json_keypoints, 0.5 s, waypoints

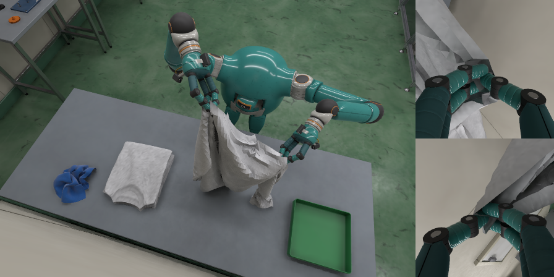R 603 -104 705, 74 54 -40, -64 38 -67, 0, tips 0 -3 142, 12 5 144, -12 8 145. L 578 176 461, 84 -40 -36, 53 50 68, 0, tips 0 3 141, 12 -4 144, -12 -7 145. Base. Camera 961 -3 1218, -45 -13 -88, -28 96 1
{"right": {"points": [513.9, -168.6, 752.4, 609.3, -107.4, 711.7, 596.6, -99.8, 698.3], "thumb": [0.0, -3.4, 141.6], "index": [11.5, 5.2, 143.7], "middle": [-11.5, 8.5, 144.8]}, "left": {"points": [477.2, 224.6, 505.0, 583.5, 181.4, 468.2, 572.8, 171.4, 454.6], "thumb": [0.0, 2.8, 141.2], "index": [11.5, -4.0, 143.9], "middle": [-11.5, -7.0, 145.0]}, "base": [0.0, 0.0, 0.000]}

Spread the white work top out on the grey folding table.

{"right": {"points": [518.5, -194.0, 729.2, 622.5, -143.9, 695.1, 613.2, -140.3, 677.7], "thumb": [0.0, 13.7, 130.8], "index": [11.5, -7.3, 136.7], "middle": [-11.5, -8.6, 136.4]}, "left": {"points": [499.9, 250.0, 589.3, 609.5, 209.6, 560.1, 601.2, 204.6, 542.6], "thumb": [0.0, -13.3, 131.3], "index": [11.5, 9.2, 136.9], "middle": [-11.5, 10.8, 136.0]}, "base": [-0.3, 0.3, 0.000]}
